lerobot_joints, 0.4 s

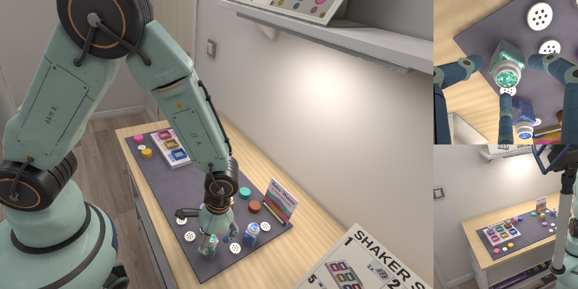R joints 32 23 126 5 27 -69, 326 -208 79, 0 0 -100, 85 53 0, 62, tips 0 -39 146, 34 19 146, -34 20 146. Torso joints 315. Base. Camera 89 -485 685, 49 64 -60, 84 -54 10
{"j1.pos": 32.2, "j2.pos": 22.8, "j3.pos": 126.0, "j4.pos": 5.5, "j5.pos": 27.4, "j6.pos": -68.9, "grip.pos": 44, "thumb_x.pos": 0.0, "thumb_y.pos": -38.7, "thumb_z.pos": 146.0, "index_x.pos": 34.1, "index_y.pos": 19.1, "index_z.pos": 146.1, "middle_x.pos": -34.3, "middle_y.pos": 19.7, "middle_z.pos": 146.4, "t1.pos": 315.0, "forward.pos": 0.0, "left.pos": 0.0, "turn_left.pos": 0.0}

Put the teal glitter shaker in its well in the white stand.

{"j1.pos": 32.0, "j2.pos": 25.2, "j3.pos": 126.3, "j4.pos": 6.1, "j5.pos": 24.5, "j6.pos": -69.3, "grip.pos": 44, "thumb_x.pos": 0.0, "thumb_y.pos": -38.8, "thumb_z.pos": 146.0, "index_x.pos": 34.1, "index_y.pos": 19.2, "index_z.pos": 146.0, "middle_x.pos": -34.0, "middle_y.pos": 19.7, "middle_z.pos": 146.4, "t1.pos": 315.0, "forward.pos": -0.1, "left.pos": -0.2, "turn_left.pos": 0.0}
